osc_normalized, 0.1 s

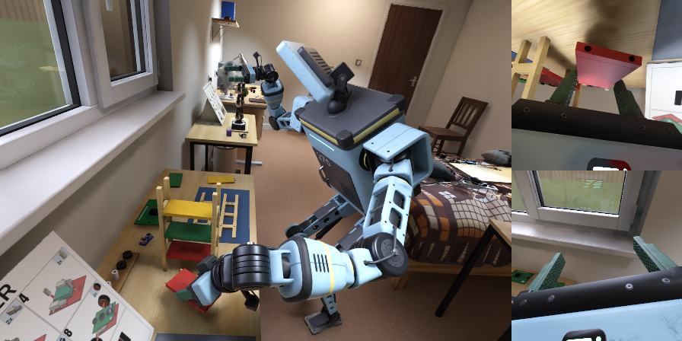R 436 -492 441, 99 -9 -7, -6 -96 28, 110. L 706 355 65, 45 -54 -71, 78 63 2, 59. Base. Camera 749 785 581, -33 -84 -44, -94 32 10

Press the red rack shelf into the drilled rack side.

[0.000, 0.000, 0.000, 0.000, 0.000, 0.000, -1.00, -0.118, 0.018, 0.077, 0.076, -0.014, -0.017, 0.12, 0.000, 0.000, 0.000]
